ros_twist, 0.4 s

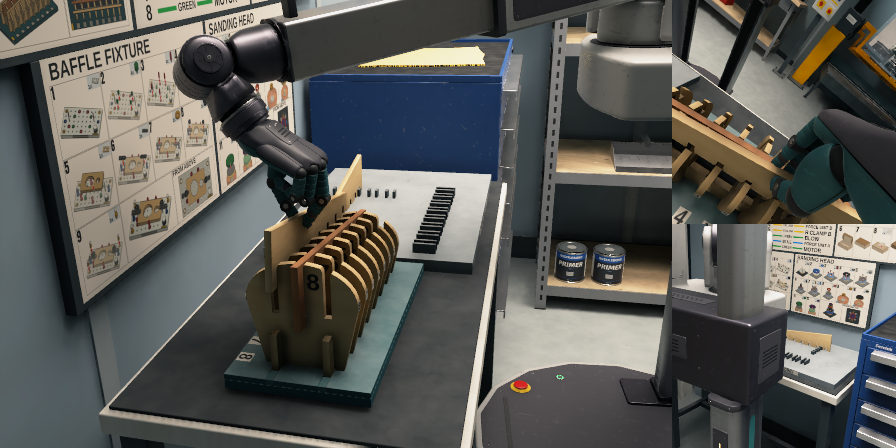R 563 460 185, -2 -4 -100, -99 13 2, 3, tips 13 37 121, 23 55 121, 5 55 123, -8 28 64, -17 31 57. Base. Camera 370 1339 518, 16 -92 -36, -99 -15 -4

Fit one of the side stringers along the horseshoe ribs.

twist: {linear: {x: 0.003, y: -0.002, z: -0.013}, angular: {x: 0.00, y: 0.00, z: 0.00}}
gripper: {position: 0.000}
thumb: {thumb_x: 0.001, thumb_y: 0.001, thumb_z: 0.004}
index: {index_x: 0.000, index_y: -0.004, index_z: 0.000}
middle: {middle_x: 0.000, middle_y: 0.000, middle_z: 0.000}
ring: {ring_x: 0.000, ring_y: 0.000, ring_z: 0.000}
little: {little_x: 0.000, little_y: 0.000, little_z: 0.000}
cmd_vel: {linear: {x: 0.000, y: 0.000}, angular: {z: 0.000}}
